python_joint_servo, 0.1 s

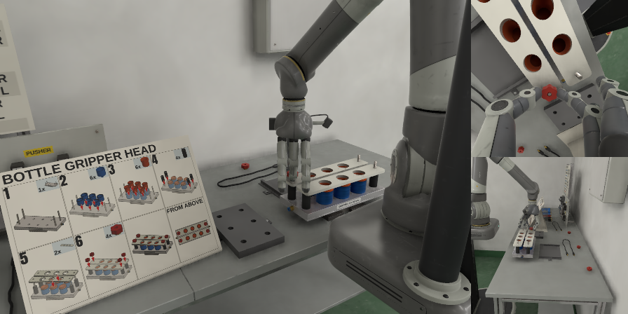R joints 47 1 50 131 -16 57 -152, 423 22 133, 0 0 -100, -78 62 1, 25, tips 0 -26 175, 30 95 176, 0 23 178, -30 95 176. Torso joints 750. Base. Camera -268 625 524, 80 -48 -36, -53 -85 -4
arm.servo_j([0.814, 0.022, 0.879, 2.285, -0.282, 0.989, -2.659])
arm.gripper.move(0.025)
arm.move_thumb(0.000, -0.026, 0.175)
arm.move_index(0.030, 0.095, 0.176)
arm.move_middle(0.000, 0.023, 0.178)
arm.move_ring(-0.030, 0.095, 0.176)
torso.move(0.750)
base.move(0.000, 0.000, 0.000)

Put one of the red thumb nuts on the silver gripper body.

arm.servo_j([0.812, 0.026, 0.879, 2.287, -0.285, 0.983, -2.652])
arm.gripper.move(0.011)
arm.move_thumb(0.000, -0.015, 0.172)
arm.move_index(0.030, 0.094, 0.177)
arm.move_middle(0.000, 0.007, 0.172)
